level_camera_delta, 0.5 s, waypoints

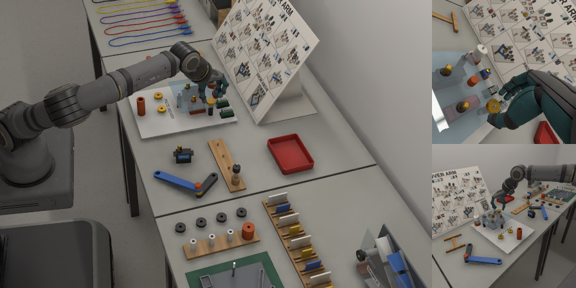R 27 1057 1247, 0 100 -1, 76 0 65, 36, tips 13 15 104, 18 64 105, 3 64 105. Camera 1134, 3 71 71, 100 -4 0

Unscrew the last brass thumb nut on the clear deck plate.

R501500500501598500501t500500500i500500500m500501500
